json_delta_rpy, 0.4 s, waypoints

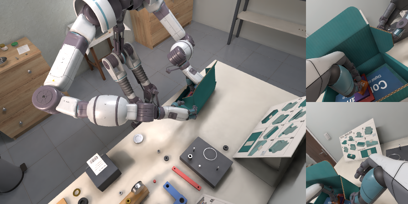R 649 -190 141, -8 86 -50, 100 6 -6, 45, tips 20 24 154, 30 90 154, 6 90 155. L 604 -22 69, 17 1 -98, -98 -5 -17, 3, tips 21 -47 153, 30 -71 155, 5 -71 155. Base. Camera 946 -709 907, -47 44 -77, 76 64 -10

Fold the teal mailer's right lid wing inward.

{"right": {"position": {"x": 1.5, "y": 16.9, "z": 0.0}, "grip": 0.39, "thumb": {"thumb_x": 1.3, "thumb_y": 0.3, "thumb_z": -0.1}, "index": {"index_x": 0.0, "index_y": -0.2, "index_z": 0.2}, "middle": {"middle_x": 0.0, "middle_y": -0.4, "middle_z": -0.5}}, "left": {"position": {"x": 1.5, "y": 0.4, "z": -8.6}, "rotation": {"roll": 0.3, "pitch": 0.0, "yaw": 0.0}, "grip": 0.15, "thumb": {"thumb_x": 2.0, "thumb_y": 14.3, "thumb_z": 3.1}, "index": {"index_x": 0.0, "index_y": -0.2, "index_z": 0.1}, "middle": {"middle_x": 1.0, "middle_y": -1.0, "middle_z": 0.0}}, "base": {"forward": -0.1, "left": 0.1, "turn_left": 0.0}}
